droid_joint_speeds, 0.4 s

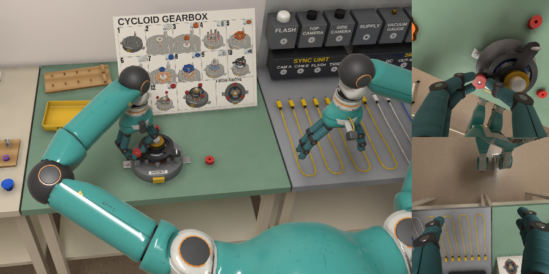R joints 139 66 -47 117 131 -115 7, 346 -136 206, 0 0 -100, 0 100 0, 126, tips 0 -75 146, 12 74 147, -12 74 147. L joints 132 92 -77 105 -72 103 -22, 489 325 89, -2 3 -100, 41 -91 -4, 16, tips 0 17 145, 12 -16 146, -12 -15 146. Torso joints 280. Base. Camera -418 302 1081, 68 -12 -72, -13 -99 4

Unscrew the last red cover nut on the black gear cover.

[0.00, 0.00, 0.00, 0.00, 0.00, 0.00, 0.00, 0.00, 0.000, 0.000, 0.000, 0.000, 0.000, 0.000, 0.000, 0.000, 0.000, 0.08, 0.00, -0.11, -0.06, 0.07, -0.03, 2.14, 0.99, 0.000, 0.000, 0.000, 0.000, 0.000, 0.000, 0.000, 0.000, 0.000, 0.000, 0.000, 0.000, 0.000]
